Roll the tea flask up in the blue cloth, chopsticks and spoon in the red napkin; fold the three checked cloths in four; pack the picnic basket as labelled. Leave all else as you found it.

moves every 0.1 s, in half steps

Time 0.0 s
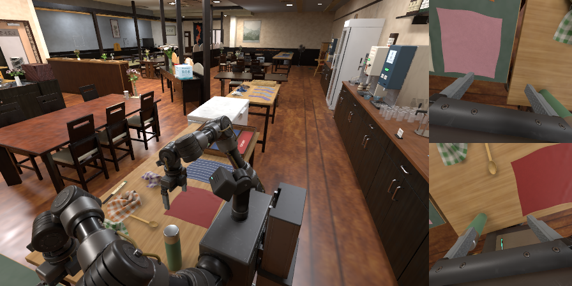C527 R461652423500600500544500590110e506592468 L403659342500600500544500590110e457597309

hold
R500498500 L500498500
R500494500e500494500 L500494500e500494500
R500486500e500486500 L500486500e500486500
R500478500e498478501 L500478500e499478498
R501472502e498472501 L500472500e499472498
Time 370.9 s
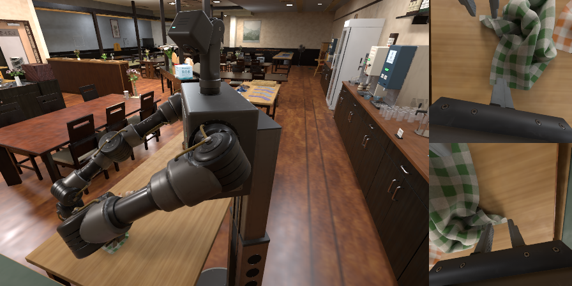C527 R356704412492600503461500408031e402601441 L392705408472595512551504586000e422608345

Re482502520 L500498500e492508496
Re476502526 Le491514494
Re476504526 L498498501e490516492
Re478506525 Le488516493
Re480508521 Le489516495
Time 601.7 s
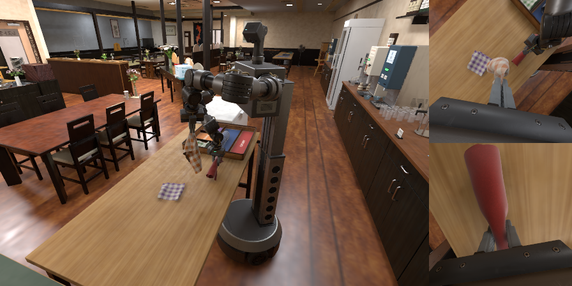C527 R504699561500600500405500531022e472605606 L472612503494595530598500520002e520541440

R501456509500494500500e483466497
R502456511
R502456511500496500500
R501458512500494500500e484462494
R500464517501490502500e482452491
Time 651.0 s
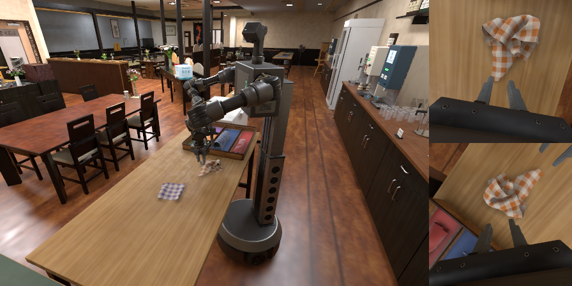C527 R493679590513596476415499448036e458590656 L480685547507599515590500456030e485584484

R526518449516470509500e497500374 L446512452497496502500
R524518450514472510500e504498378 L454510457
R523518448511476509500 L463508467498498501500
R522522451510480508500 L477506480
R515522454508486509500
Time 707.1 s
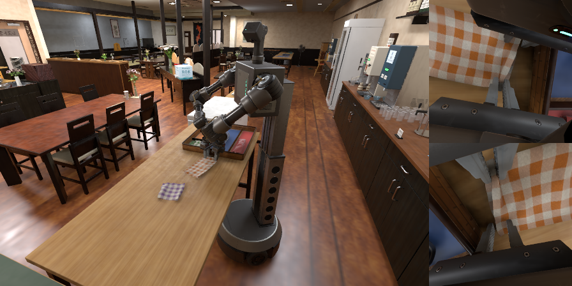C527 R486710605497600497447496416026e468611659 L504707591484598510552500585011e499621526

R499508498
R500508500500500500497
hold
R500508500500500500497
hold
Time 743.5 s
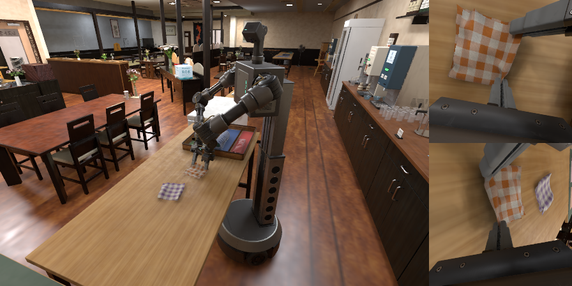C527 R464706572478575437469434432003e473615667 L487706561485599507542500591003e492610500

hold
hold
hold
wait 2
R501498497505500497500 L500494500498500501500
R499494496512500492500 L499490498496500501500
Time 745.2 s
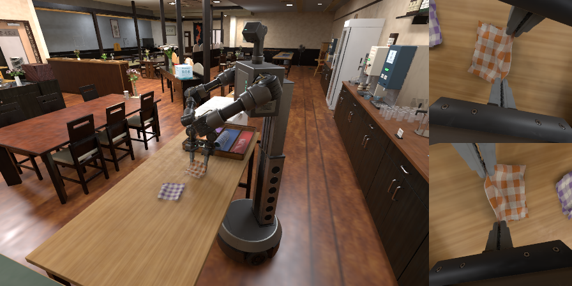C527 R462698570499598478459479411003e461600640 L486697559480598492541516590003e487605510

R497472492512500492500 L496474491e480464506
R496470491 L495472489e483464497
R495470489503500498500 L493470490502500499500e483460492
R494470487 L493470490e480456492
R495470486 L495470486502500499500e483462490
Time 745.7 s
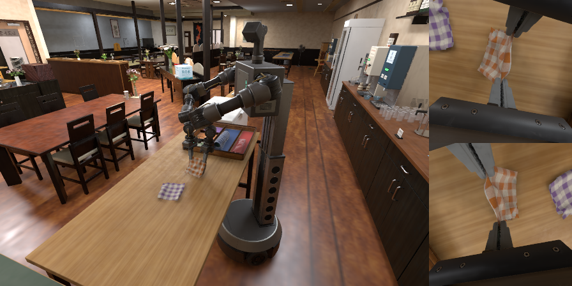C527 R461690567502598482458484411003e460594634 L484689556480598492542515590003e483596510

R495470486502498499500 L495470486502500499500e489470483
R495474489 L496476491502500499500e493478483
R497482492501500497500 L498484494502500499500
L499492496
hold
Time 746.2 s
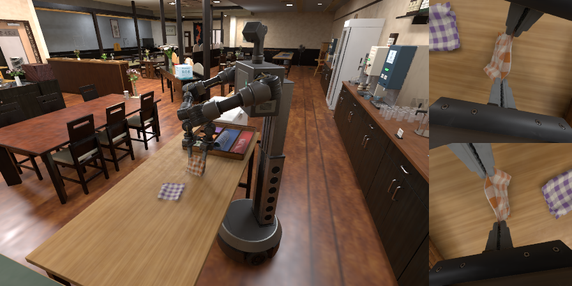C527 R460685565503598483458486410003e458591632 L484685554481598493542514590003e481590506

R500500500
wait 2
R497492499 L497492499500502500500
R494484499500502500500 L493484497e489472502
R490476500500506500500 L488474496499504498500e485454503
R490470500501508497500 L486470493499508498500e486454497
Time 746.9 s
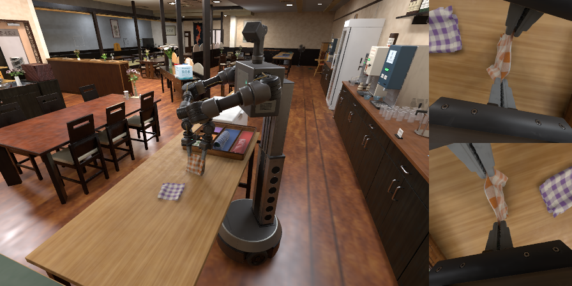C527 R459683565503598483457485411003e458589632 L482682554481598494543514589003e480586507

R489468498501508497500 L484468494499508498500
R488468496499506498500 L484470491499506498500
R485466496500506500500 L483466492499506498500
R486468497500508500500e493474500 L481466494500508500500
R483470500500508500500 L478470496500508500500
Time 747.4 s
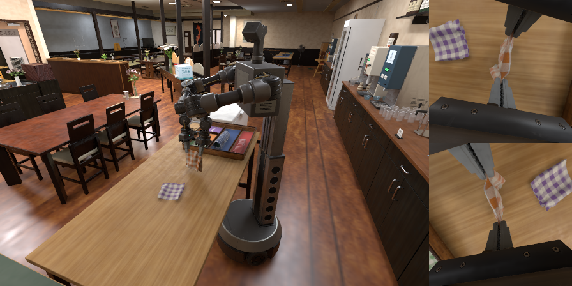C527 R456675564503598482451486414003e456584633 L478674552482598494549514586003e478577504

R475476505499510498500 L472476497500510500500
R466480511498512501500 L461482503500512500500
R462484516498514501500 L451484507498514501500
R459488518498514501500 L448486506497514502500
R459490518498514501500 L451488507498514501500
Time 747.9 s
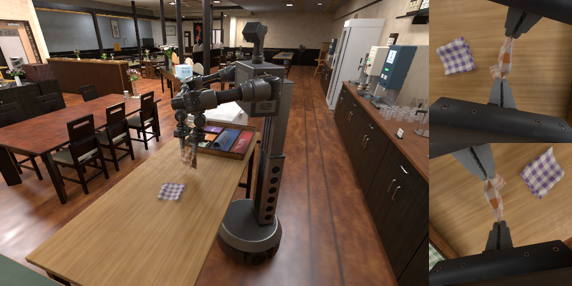C527 R447669567500598481442485420003e455580636 L467669552481598495558515580003e477572502

R460490515498514501500 L453488505498514501500e497480502
R459488514498514501500 L450486505499514503500e496478505
R460486515499514503500 L450488505499514503500
R458488516499514503500 L450488505498514501500
R459486514498514501500 L450486508498514501500e499496506
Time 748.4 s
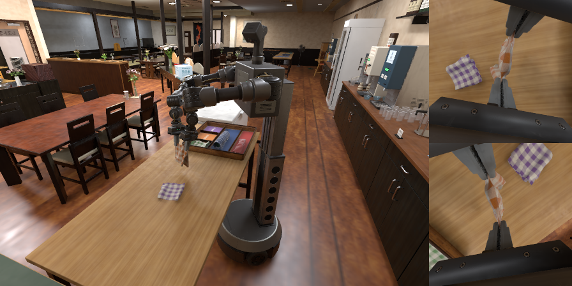C527 R438667570497598480433483427003e454578640 L456666553479598496567517573003e476568503

R459488514498514501500 L451488509499514503500
R459488514498514501500 L451488507499514503500
R458488516498514501500 L451486507498512504500
R458488516499514503500 L451486507497514502500
R461488517499514503500 L451488507498514501500
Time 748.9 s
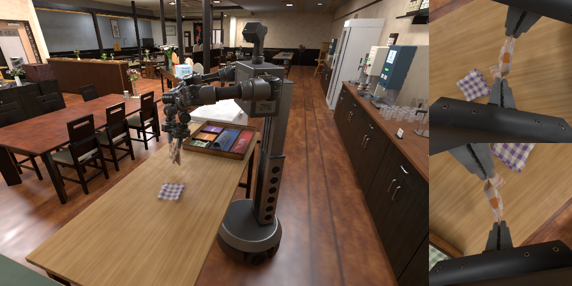C527 R426663574493598479424481437003e453576642 L442662555477597498576519563003e476566506

R461486517497514502500 L448488506499514503500
R462486516497514502500 L450488505499512503500
R467488512498510501500 L460490505499510503500
R475492510501508502500 L473492504498508501500
R486496505 L487496502
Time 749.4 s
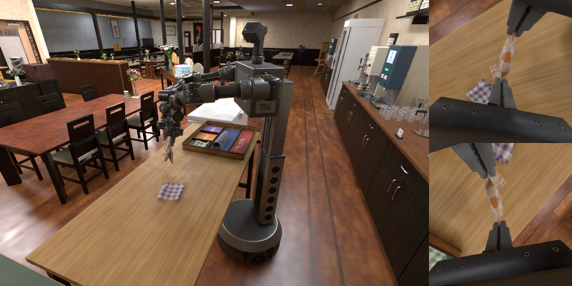C527 R417661578490597479419479446003e453575643 L431660556476597499581521554003e475565510

R496498501
hold
hold
hold
hold
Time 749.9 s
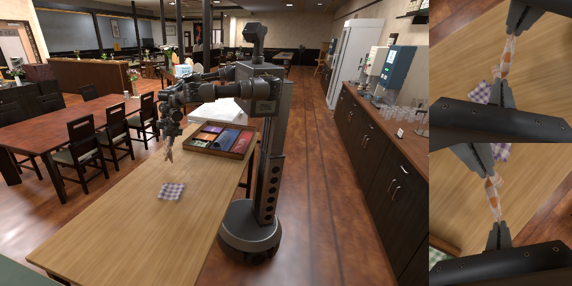C527 R416660578489597479418479446003e453574642 L430660556476597499582521554003e475564511

hold
hold
hold
hold
hold
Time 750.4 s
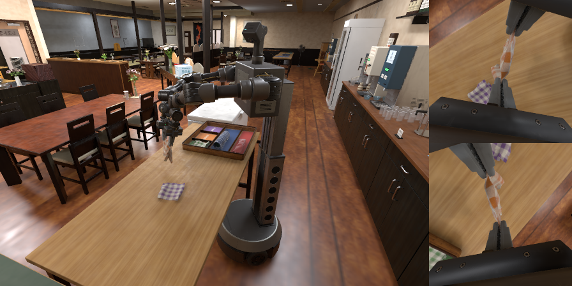C527 R416660578489597479418479446003e453574642 L430660556476597499582521554003e475565511

hold
B500500499
B500500493
B500500483
B500500472
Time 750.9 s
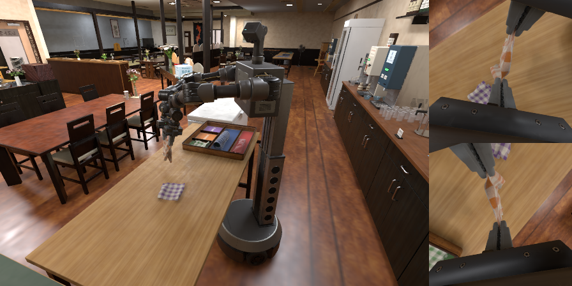C527 R416660581489597480417479448003e454574645 L430660559476597500583521552003e474565513

R501500504 L499498506500502500500 B500500463
R500500507 B500500454
B500500445
L501500502 B500500438
B500500433
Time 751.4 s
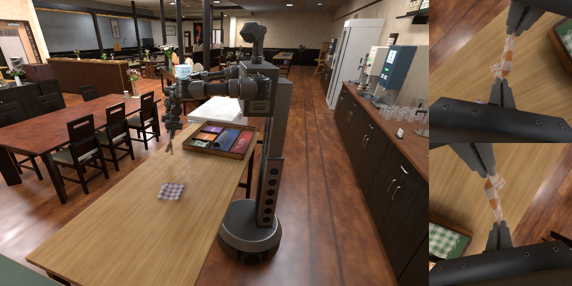C527 R418660611485597482409479464003e467574666 L427660587476597504591521536003e462564533

R501498502498502501500 L501500502 B500500427
B500500424
B500500421
B500500419
L503498501 B500500420
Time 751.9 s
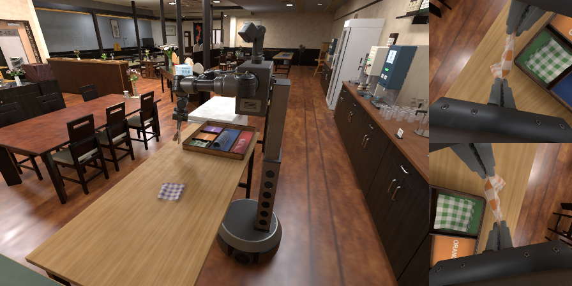C527 R432660655480597486403479492003e496575695 L434660630479597511598521508003e452565568

R502500499 B500500422
B500500424
B500500427
B500500433
L499500498 B500500440
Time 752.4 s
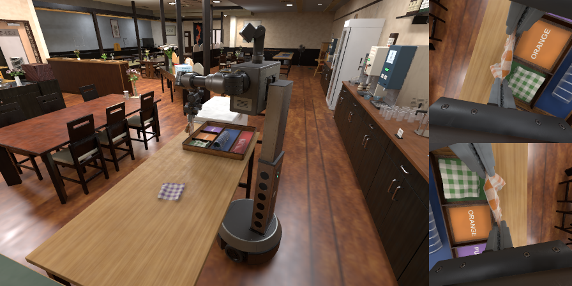C527 R457661692477597493404479520003e529575713 L452660667482597516596521480003e452564603

B500500447
R498498497 B500500455
R498498497 B500500464
L498500497 B500500473
R498500497 B500500483
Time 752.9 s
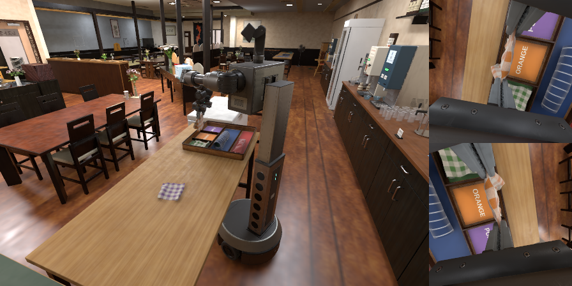C527 R476660710476597496409479535003e550575718 L467660685485597519592521465003e456565622

R498500497500498500500 L498500497
hold
L498498497
hold
R500500500
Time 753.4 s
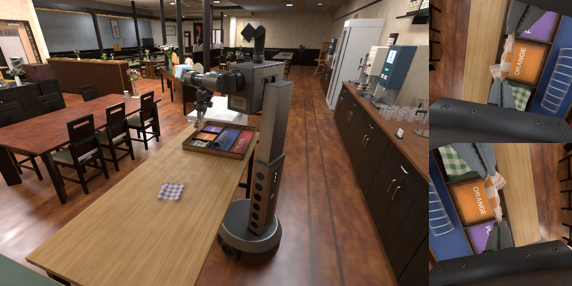C527 R477660710476597496409479535003e551575718 L467660686485597519591521464003e456564623

hold
hold
hold
R502502496 L502504496
R504506495499500498500 L505508494499500498500
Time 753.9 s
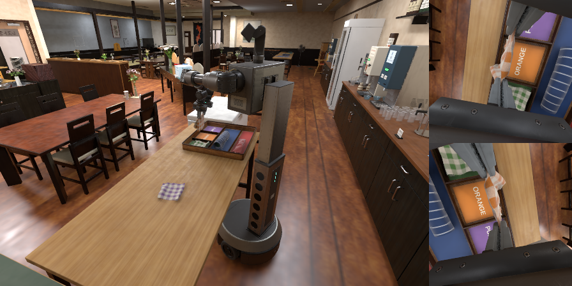C527 R477661710476597496409479535003e551575718 L467660686485597519591521465003e456565623

R507510493 L509514492
R509514492499498496500 L509516489499498498500
R509516489 L511518488498498497500
R508516487498500497500 L511518488
R508520490 L509522489499498498500
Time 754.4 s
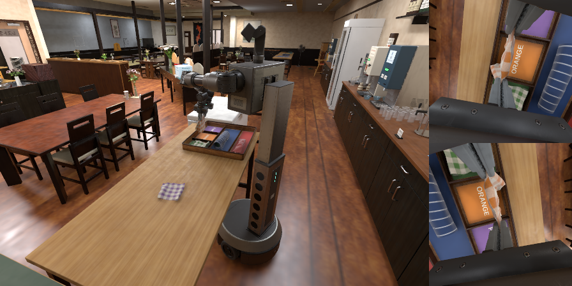C527 R478664708478598495408481534003e551577717 L470663684487598518592518465003e456568622

R505524494499500498500 L507526493499498498500
R502530496 L503530498
R497532499 L498532501
R494528502 L494528502
R491522504501500502500 L488520503501500502500
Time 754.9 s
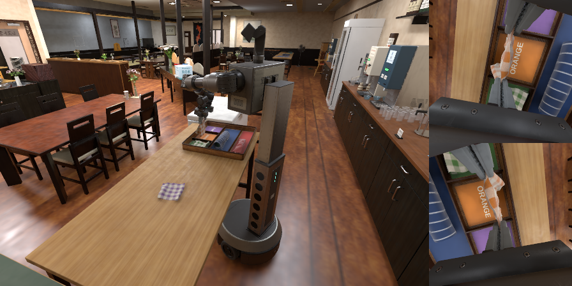C527 R479671707480598494408483534003e550581715 L470671683488598517592517466003e457573622

R483514507502500503500 L482514505502500503500
R478510510503500505500 L476508507503500505500
R475506510 L475506510503500505500
R475506510501500504500 L475506510502500503500
R478506507501500504500 L480508509501500504500
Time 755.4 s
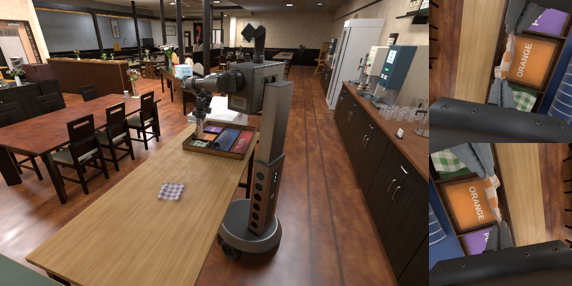C527 R473674709476597496408479534003e546583712 L465674685485597519592521466003e458575622

R484508508503500505500 L483510507501500504500
R489510505 L488512503
R494512502 L491512501502500503500
R500510500499500503500 L499510498
R509510496 L508510494
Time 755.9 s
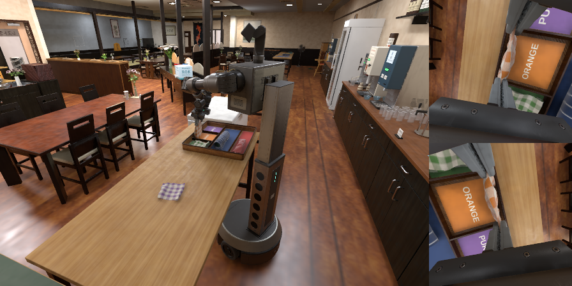C527 R471677710474596497409476534003e545585710 L462677686482596520591524466003e458577622

R522508493 L519508492
R528508488 L528506491e505500504
R533508488 L531508489e506500505
R533510488501500502500 L533510488501500502500
R531516489 L534514486
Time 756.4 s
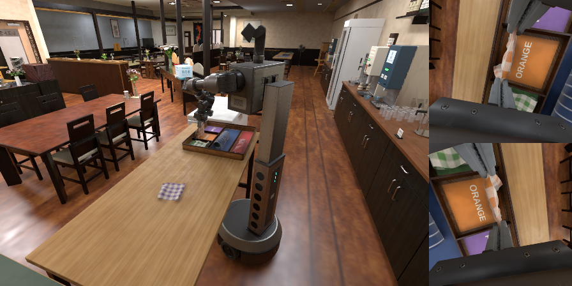C527 R478679708473596497409475534003e552587715 L468679683481596520591525467003e459578623

R528518488501500502500 L533516488499500503500
R525516488 L527518489
R520512491 L520514494
R511506495 L511506495
R503502498 L503502498
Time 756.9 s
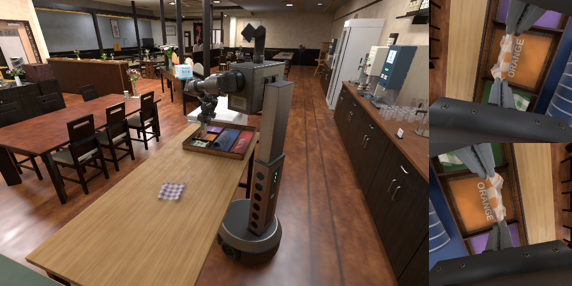C527 R483683705472596498409474533003e557590718 L474683681480596520591526466003e462581624

hold
hold
R500500500
hold
R502502499 L502502499
R505506497501500502500 L506506498
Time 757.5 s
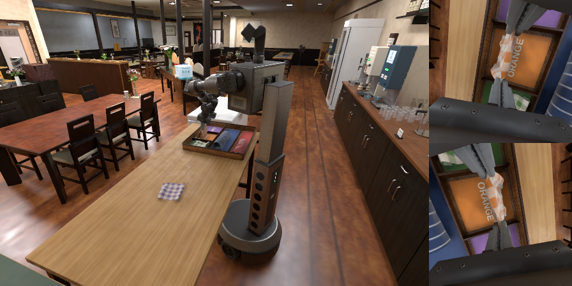C527 R483683705472596498409474533003e557590718 L474683681480596520591526466003e462582624

R511512495 L512512497
R515516494 L515518494
R518520495 L519520492
R520522494 L519520492
R519522492 L517520493
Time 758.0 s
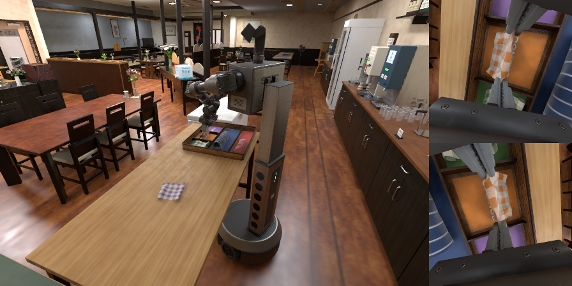C527 R487687704472596498409474533003e560593718 L478687680480596520591526466003e464585624

R519522492499500498500 L517522493
R519524492e507508500 L519524492
R519526492499500498500 L519524492501500497500
R517524493499500498500 L518526490499500496500
R520526494498500497500 L518526490
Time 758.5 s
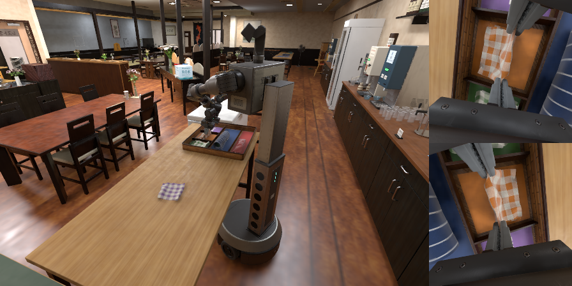C527 R492694702473596497409476533003e563596718 L483694678482596520591524466003e466590624

R518524495 L520524494499500498500
R518524495499500496500 L520524494498500497500
R515520494 L517520493e511510502
R513518494498500497500 L515518494499500496500
R513516494 L514516495
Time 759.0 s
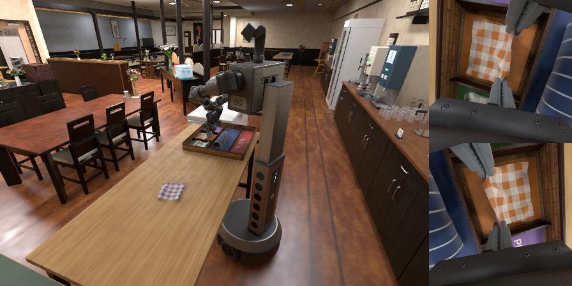C527 R496700701476597496408479534003e564600717 L488700676485597519592521466003e469594624

R513516494499500498500 L514516495499500496500
R514516495499500496500 L513516494
R512512497 L511514495498500497500
R509510496499500496500 L509512496498500497500
R509510496499502496500 L507510496499500496500
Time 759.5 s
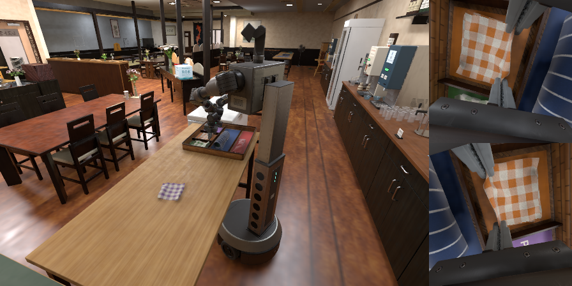C527 R499703700479598495408482534003e564602716 L491704675488598517592518466003e471597624

R505510497498500497500 L505508497499500496500
R503508498498500497500 L503506498
R504506499 L503504501499500498500
hold
R503502501
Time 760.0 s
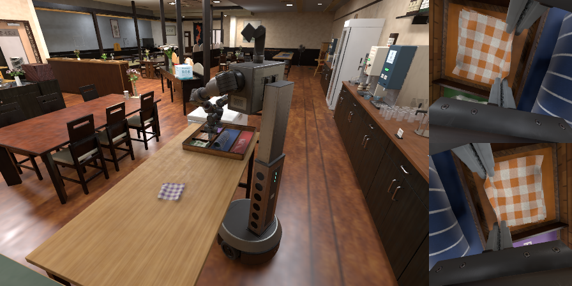C527 R500705699481598494407484534003e564602716 L491705675489598517593516466003e471598623

hold
hold
R500502500501500497504 L500500500499500498505
R501502502501500497508 L500500500499500498508
R501502502498500497500 L500502500498500497500
R500500500498500497505 L500502500499500496506
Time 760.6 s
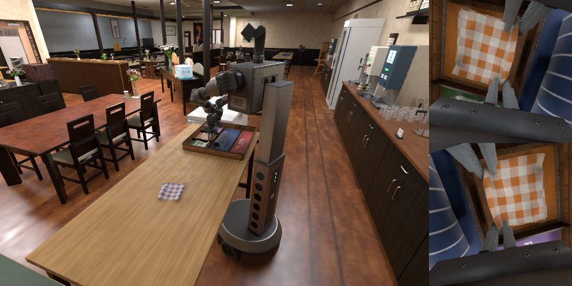C527 R500705700482598494407486534011e563602715 L491705675491598516593514466011e471598623

R499500498499500496500 L502500499499500496500
R501500497499500496506 L501500497499500496505
R501500497497500495500 L499500498498500497500
L500500500498500497500
R501498502499500496500 L503498501498500497500
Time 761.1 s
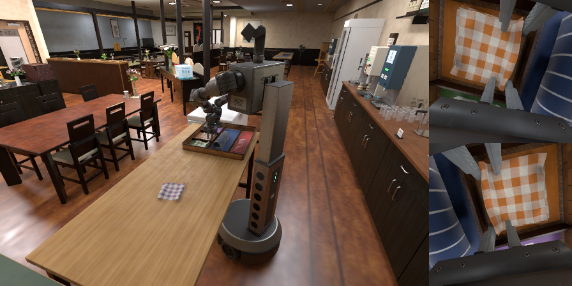C527 R500705699486599492407490535023e560602714 L491705675494599515593510466022e470598623

R501494502 L501494502499500496500
R500488500 L500486500
R499482498500500500504 L501482497500500500505
R500476500 L502476499
R501472502 L501474502
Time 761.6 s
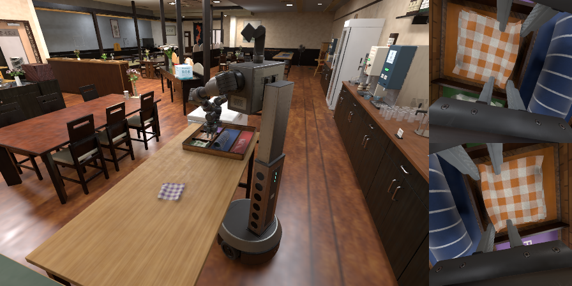C527 R500702699487599492407491535027e560600715 L492702675496599515594509466027e468596622

R503468501 L500470500501500502497
R502466499499500503500 L500466500e489472505
R500470500 L500468500
R500478500501500502503 L500476500
R500490500 L502488499
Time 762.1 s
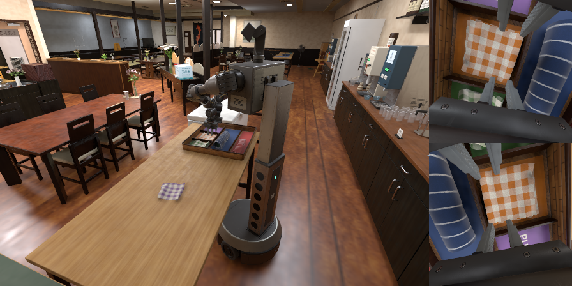C527 R501695699486599492407490534027e562596718 L492695675495599515593510466024e466591623

R500496500500500500495
hold
hold
hold
hold
L500500500
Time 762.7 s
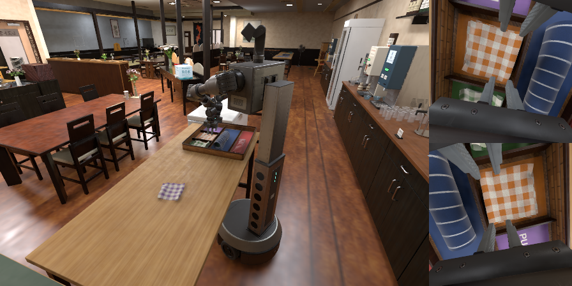C527 R501694700486599492407489534024e562596718 L492693675495599515593510466024e465590623

hold
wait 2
R499490498 L500490500
R497478499 L498480501499500503500
R496464501 L496466501
R494458502500502500505 L494460499500502500504
